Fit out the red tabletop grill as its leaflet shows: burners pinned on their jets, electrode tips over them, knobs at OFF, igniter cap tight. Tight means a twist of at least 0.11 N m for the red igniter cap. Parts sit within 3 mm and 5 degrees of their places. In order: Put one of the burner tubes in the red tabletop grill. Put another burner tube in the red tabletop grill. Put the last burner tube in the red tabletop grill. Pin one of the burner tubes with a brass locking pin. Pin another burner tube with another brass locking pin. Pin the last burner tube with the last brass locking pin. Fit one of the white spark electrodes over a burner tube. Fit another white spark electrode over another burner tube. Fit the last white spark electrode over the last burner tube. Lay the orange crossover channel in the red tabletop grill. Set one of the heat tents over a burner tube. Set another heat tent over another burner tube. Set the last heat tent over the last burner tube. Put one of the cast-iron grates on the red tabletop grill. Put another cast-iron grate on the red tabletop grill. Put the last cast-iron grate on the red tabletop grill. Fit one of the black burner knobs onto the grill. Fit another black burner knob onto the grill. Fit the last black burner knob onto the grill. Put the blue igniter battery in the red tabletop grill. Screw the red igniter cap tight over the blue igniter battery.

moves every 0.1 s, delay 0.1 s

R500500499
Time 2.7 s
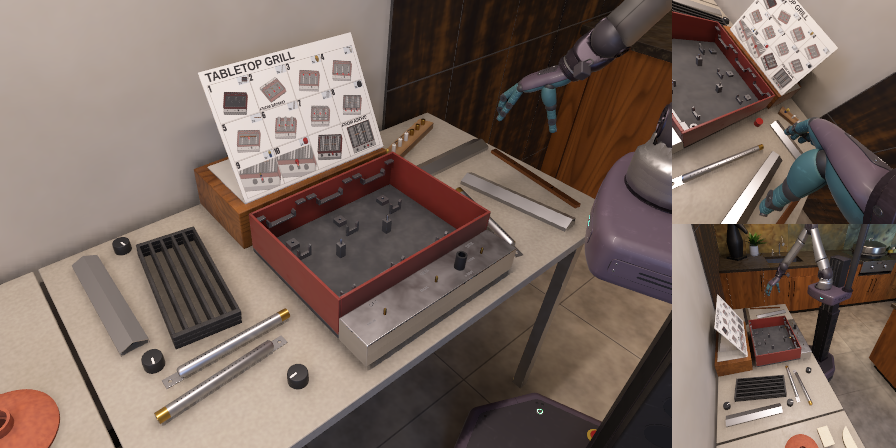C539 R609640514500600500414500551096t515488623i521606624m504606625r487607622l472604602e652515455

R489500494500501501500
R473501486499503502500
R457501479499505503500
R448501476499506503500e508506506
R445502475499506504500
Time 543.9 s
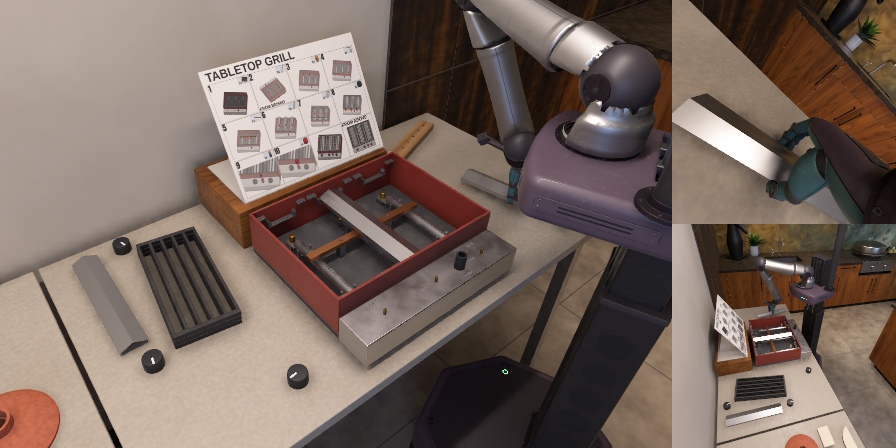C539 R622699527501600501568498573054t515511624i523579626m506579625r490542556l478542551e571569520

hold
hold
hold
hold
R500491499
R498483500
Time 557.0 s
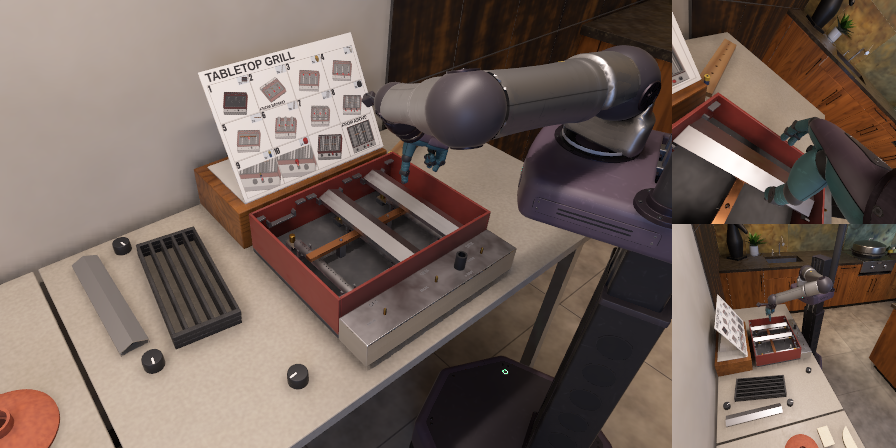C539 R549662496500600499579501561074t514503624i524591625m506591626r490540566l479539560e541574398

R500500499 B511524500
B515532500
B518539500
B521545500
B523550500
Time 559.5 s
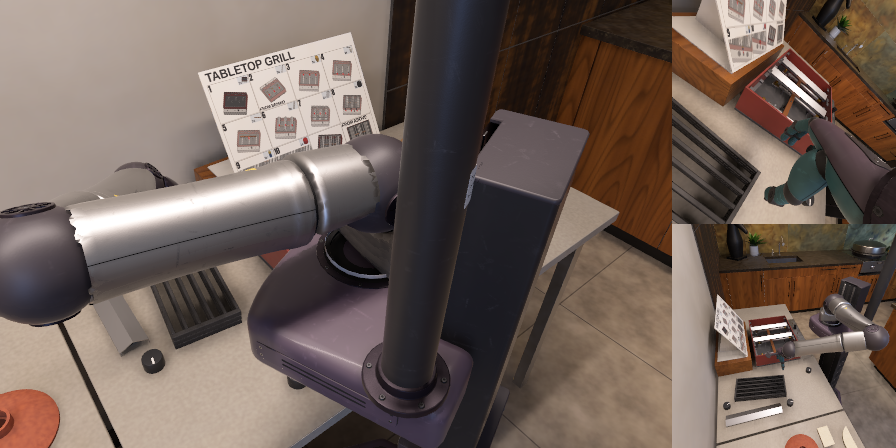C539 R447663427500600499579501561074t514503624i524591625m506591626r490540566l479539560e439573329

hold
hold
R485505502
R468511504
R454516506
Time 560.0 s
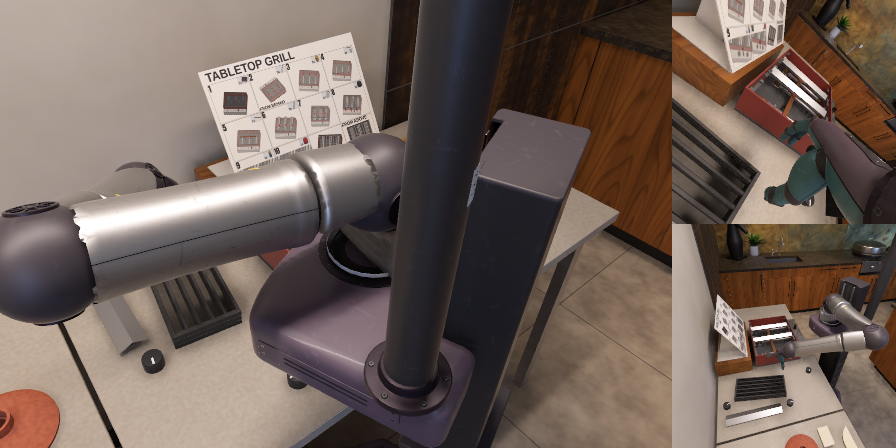C539 R445663427500600499579501561074t514503624i524591625m506591626r490540566l479539560e439575330

R448518506
R448519506e489524515
R448519505500501500500
R449518506
R449517506
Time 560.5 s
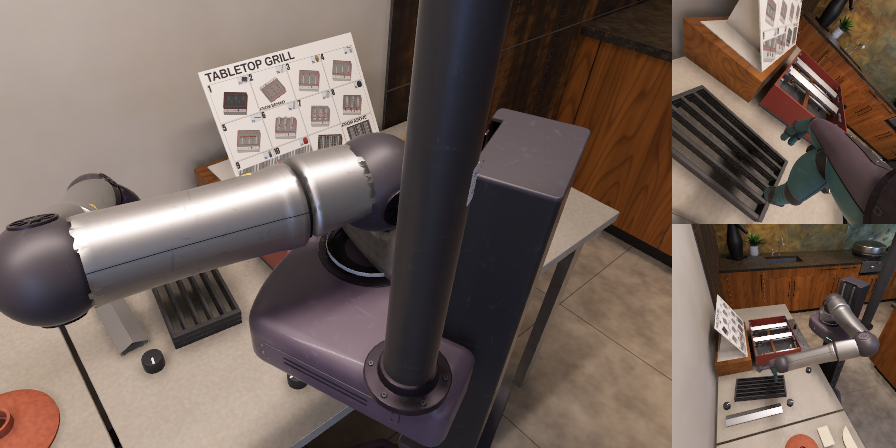C539 R424671429501600499580500561074t514503624i524591625m506591626r490540566l479539560e434584337

R449516507
R449516507500500501500
R451518506e490523529
R453519506
R455521506
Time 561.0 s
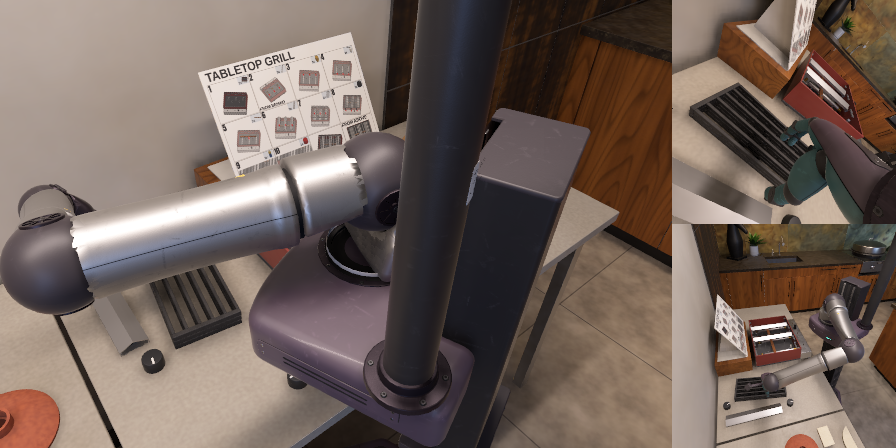C539 R403678432501600499580500560074t514503624i524591625m506591626r490540566l479539560e430593348

R455521506
R455521506
R457522507
R468520506
R480519506
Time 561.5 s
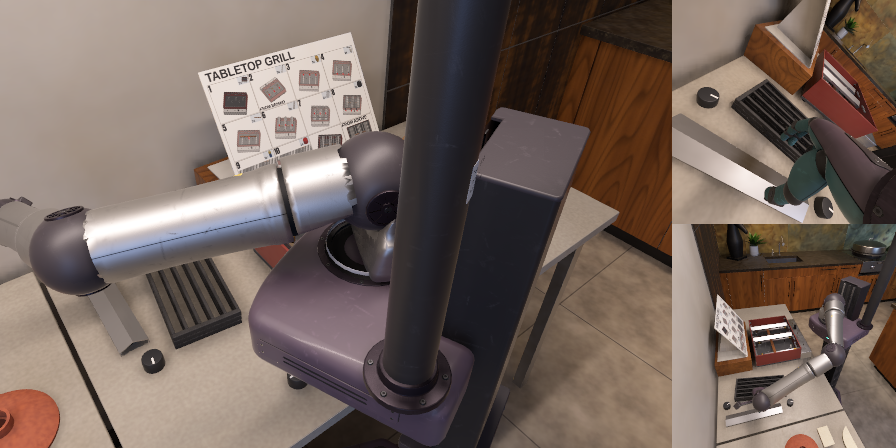C539 R385687435501600500580500560074t514503624i524591625m506591626r490540566l479539560e427602366

R490515505
R495512504
hold
R500504501
hold
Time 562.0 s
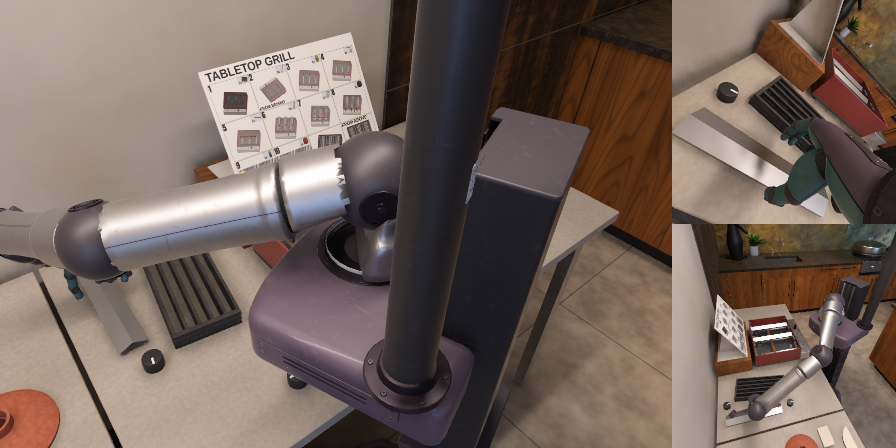C539 R380692436500600499580500560074t514503624i524591625m506591626r490540566l479539560e427605372

hold
hold
R502506501t501501500i500499500m500499500
R502513501501499499500
R502519501t501505500i500497500m500497499r500500499l500500499
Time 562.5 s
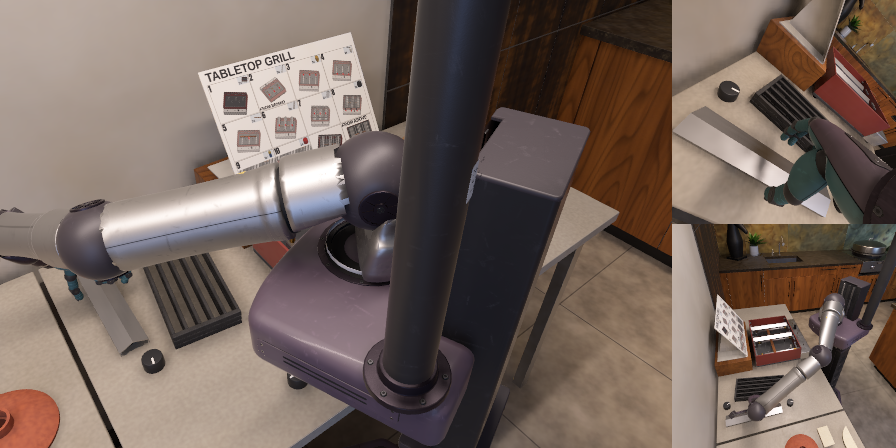C539 R380694437500600500580500560073t515503624i524590625m506591626r490540566l479539560e427607373

R502521501t500501500i500499500m501500500r500501500l501500500
R502517501m500499500
R502514501r500500501
R502510500
R502509500
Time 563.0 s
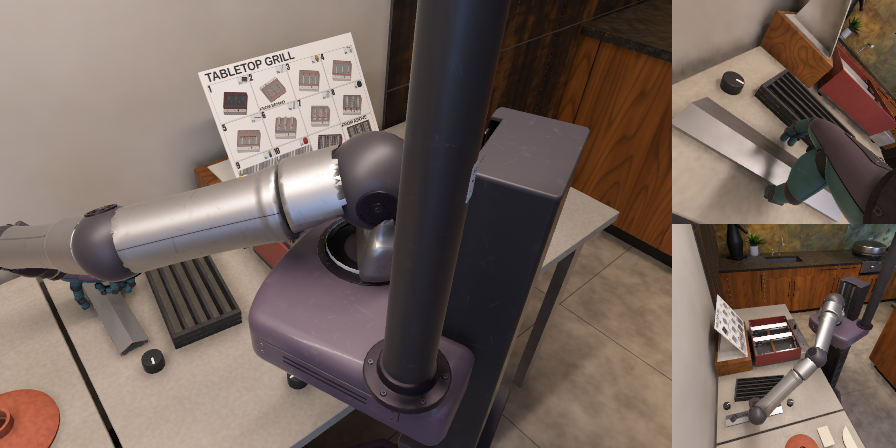C539 R380701437501600500579499561070t515504624i524589625m506590625r490540566l479539560e429612377

R503507500
R502505501
R502503501
hold
hold
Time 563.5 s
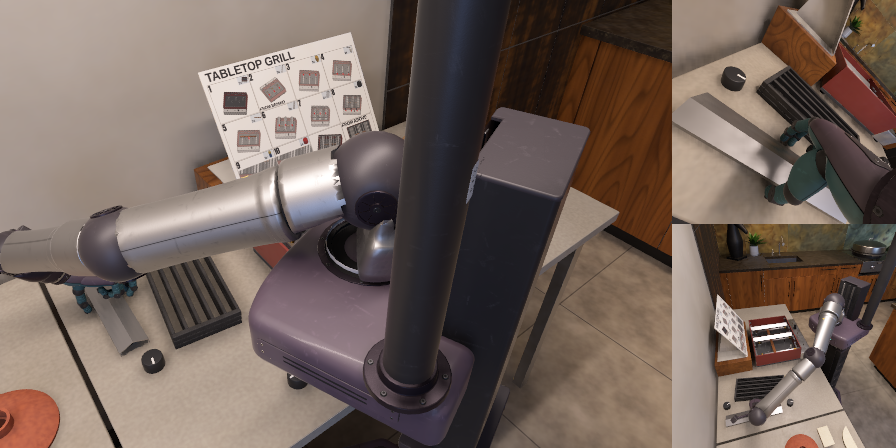C539 R381703437501600500579499561070t515504624i524589625m506589625r490540566l479539560e429613379

Rt500505500i500494500m500495500
hold
hold
Rt500505500i500495500m500495500
Rt500505500i500495500m500495500
Ri500495500m500495500
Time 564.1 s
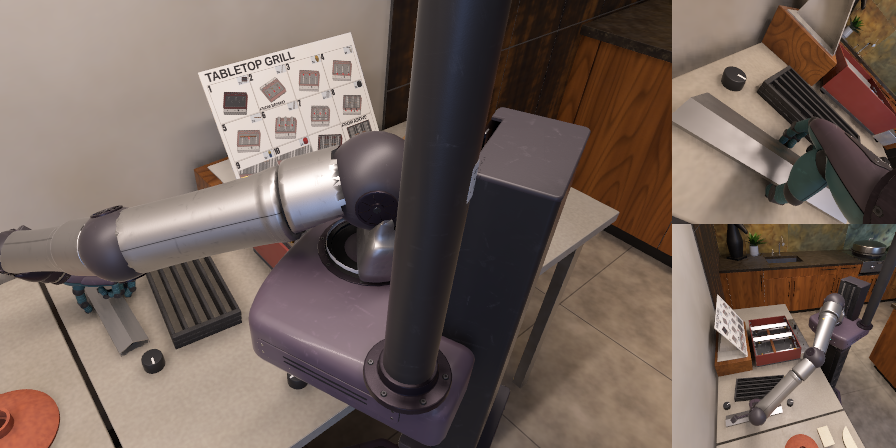C539 R381703437501600500579499561063t515506624i524583625m506585625r490540566l479539560e429613379

Rt501506500i500495500m500495500
Ri500501500m500495500
Rt501506500i500501500m500495500
Rt500501500m500495500
Rt500504500i500497500m500498500r500500499
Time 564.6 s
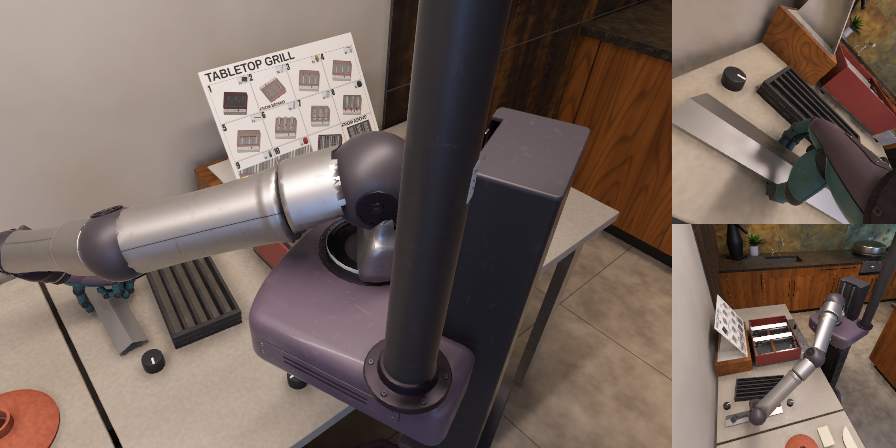C539 R381703437501600500579499561057t515509624i524581625m506579625r490540566l479539560e429613379

Rt501509500i499495500m500497499r500500498l500500498
R501501499t501514500i499493500m500495499r500500497l500500497
Rr500500497
Rt501514499i500494499m500494499r500500497l501500497
Rr500500497
R502500500r500500497l501500498
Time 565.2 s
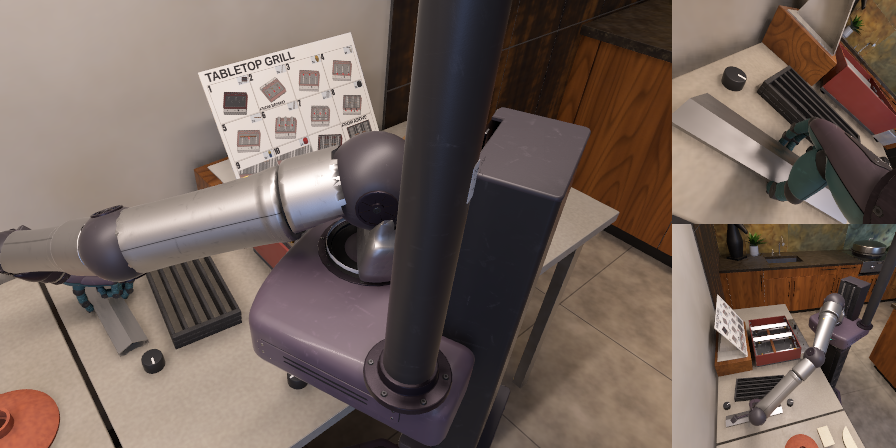C539 R381703437501600500579499561054t515510625i524579626m506579625r490540563l479539557e429613379

R502497500r500500497l500500498
R502495500
R502492499r500501497l500500498e499500493
R502490499e499498492
R502489499
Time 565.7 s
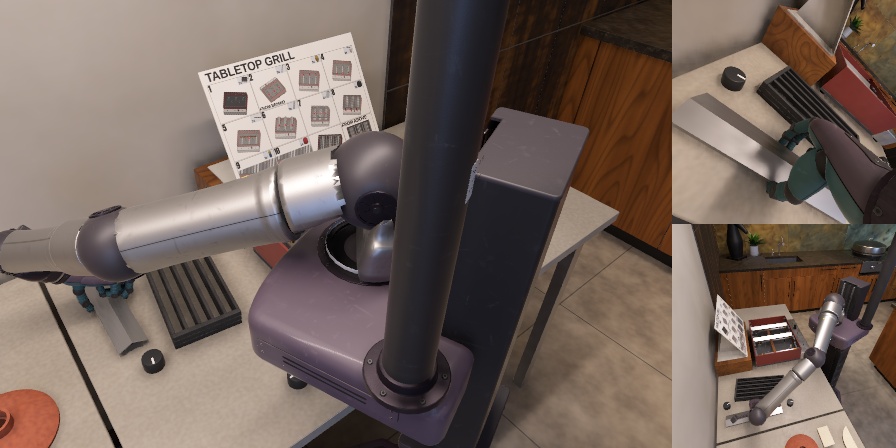C539 R381703437501600500579499561054t515510624i524579625m506579625r490540558l479539553e429613377

R502490500r500501498l500501499
R502491500
hold
Rr499502499l500501499
hold
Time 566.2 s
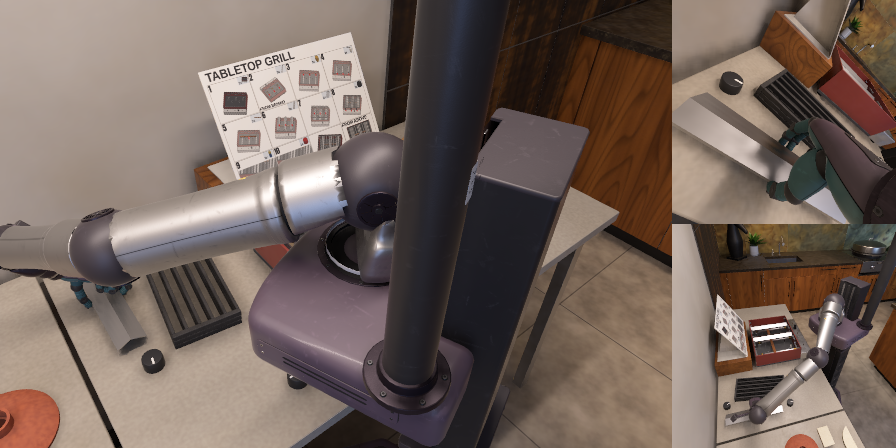C539 R381700437501600500579499561054t515510624i524579625m506579625r490541556l479540552e429611375

hold
hold
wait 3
R503489498
R505481496
R506474494
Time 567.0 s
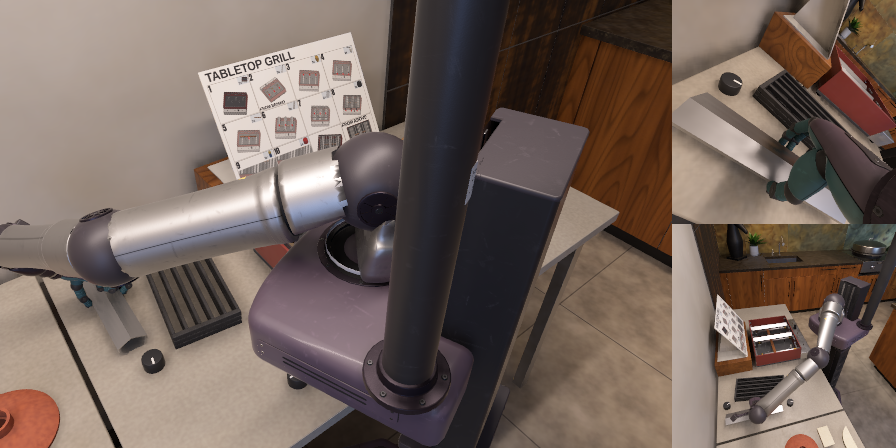C539 R381698436501600500579499561054t515510624i524579625m506579625r490543556l478541551e428609373

R506473493
R507473494
R508473494
R514474492
R522476490
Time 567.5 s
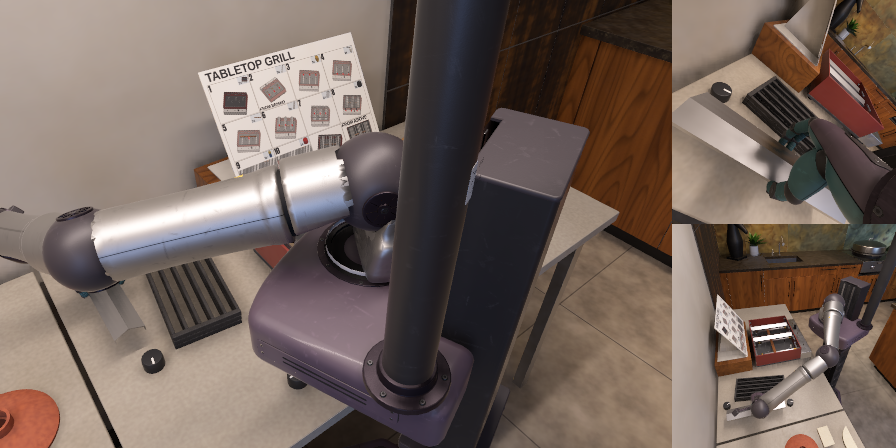C539 R384687433501600500579499561054t515510624i524579625m506579625r490543556l478541551e427602363

R527478488
R530480486499500500500e507483463
R531481485
R531481485499500501500
R531480486
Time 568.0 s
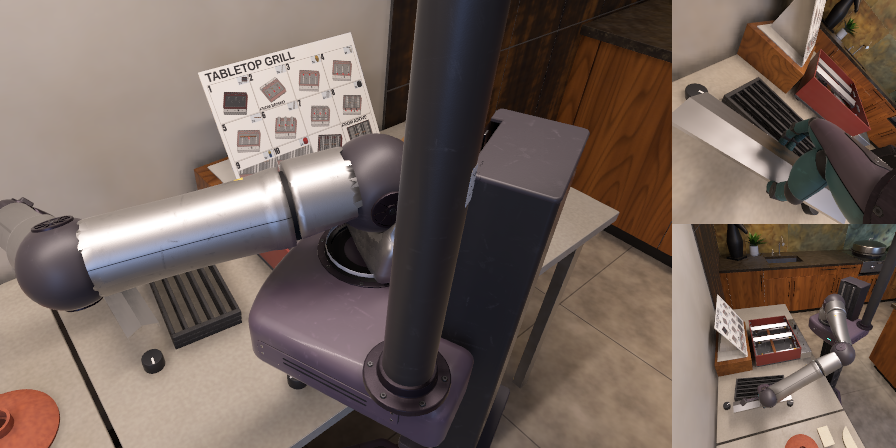C539 R395680428500600499579500561054t515510624i524579625m506579625r490543556l478541551e430594348

R530480486499500501500
R530479487
R529480488499500500500
R532483492e511486477
R536487497
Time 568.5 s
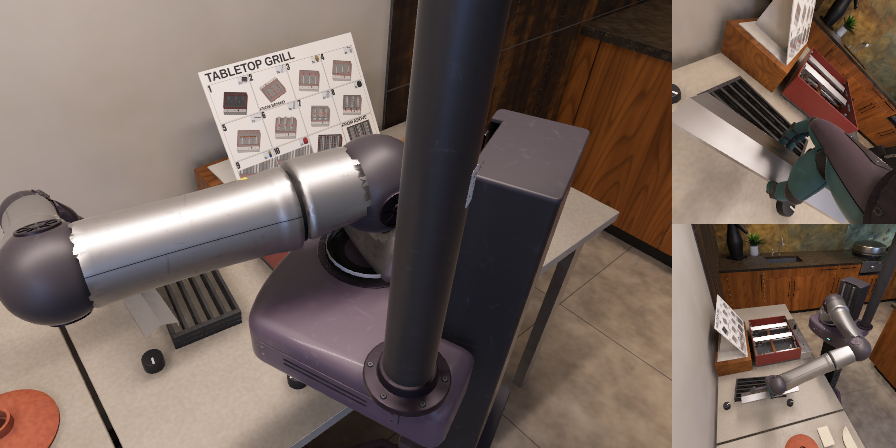C539 R406672422499600498579502561054t515510624i524579625m506579625r490543556l478541551e434586338

R539489501
R541491503
R541491504
R541491503
R541491503
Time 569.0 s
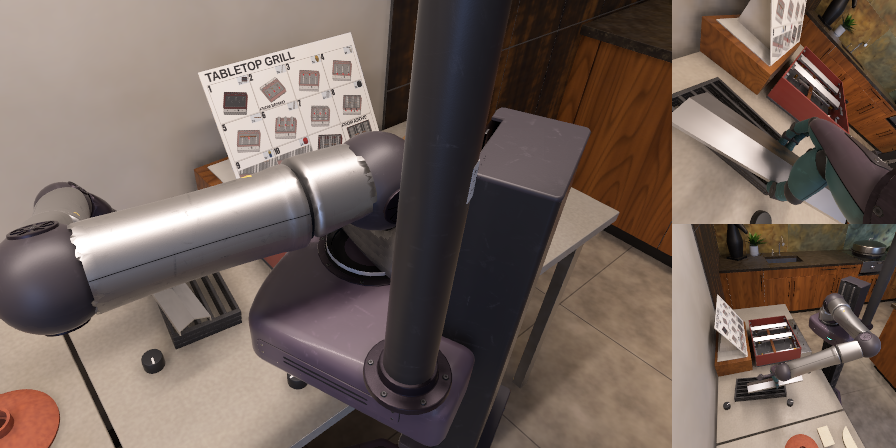C539 R422669423499600498579502561054t515510624i524579625m506579625r490543556l478541551e437581332

R541491503e507491490
R541491503
R541491504
R541492503
R539492502
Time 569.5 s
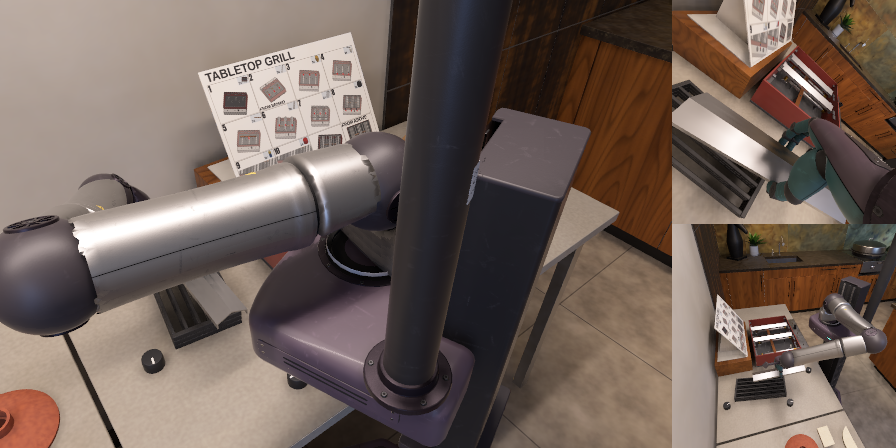C539 R438666424499600498579502561054t515510624i524579625m506579625r490543556l478541551e439576329

R529494502
hold
hold
hold
hold
R514497501
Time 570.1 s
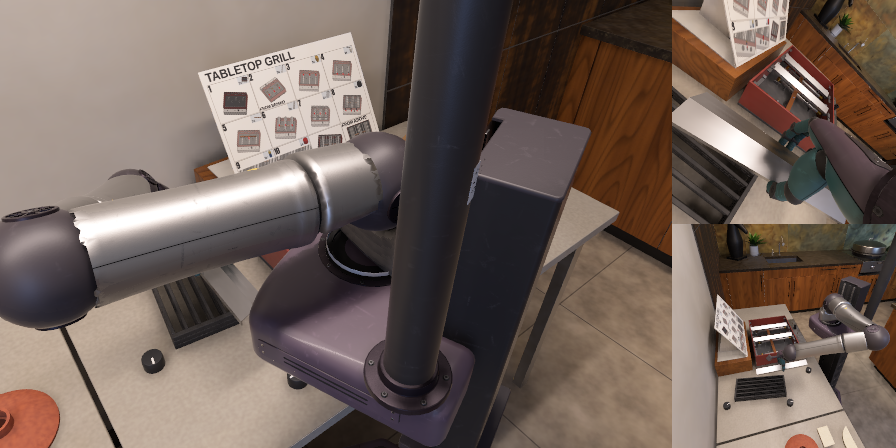C539 R445665424500600498579501561054t515510624i524579625m506579625r490543556l478541551e440574328

R527495503e502496499
R536495508
R538496515
R538498521
R537499524
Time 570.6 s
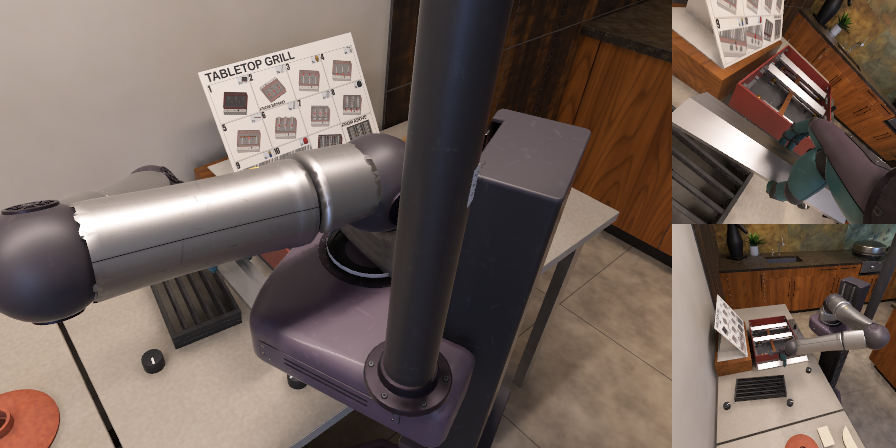C539 R454664426500600498579502561054t515510624i524579625m506579625r490543556l478541551e440573329

R537500525
R535501526e484497533
R536500526e484497535
R535500525t500513499l500501500
R536500524
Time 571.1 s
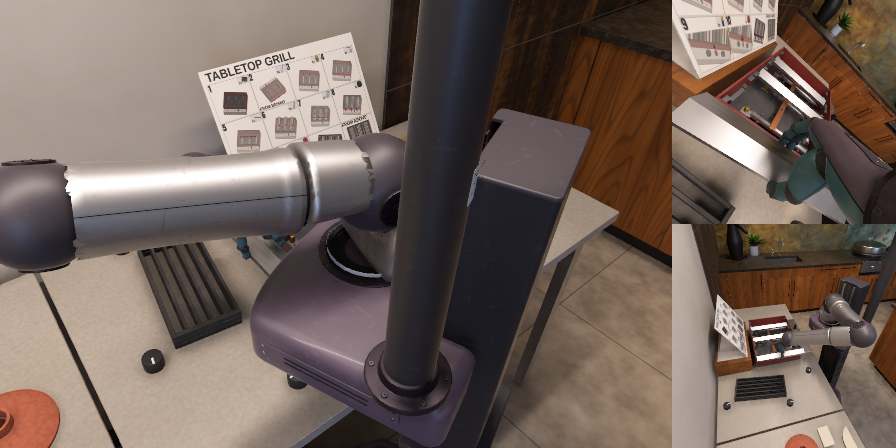C539 R468664436499600498579502561054t515510624i524579625m506579625r490543556l478541551e433570342

R536500524
R537500525
R538500525
R538500525
R536501523e499484558
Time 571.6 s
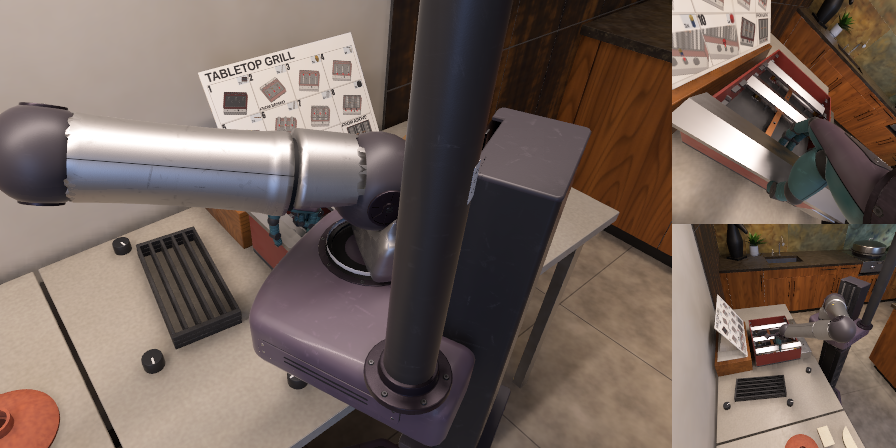C539 R482665446499600498579502561054t514510624i524579625m506579625r490543556l478542551e429565361

R528504519e501490549
R519508513e502497537
R511509508e501500525
R507508505e501502517
R505505503e500502510
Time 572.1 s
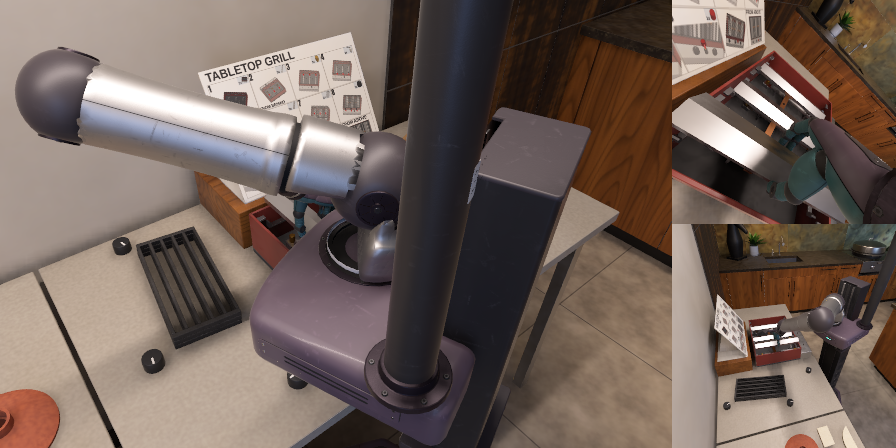C539 R492667453500600498579502561054t514510624i524579625m506579625r490543556l478542551e429561380

R503503502
hold
hold
hold
hold
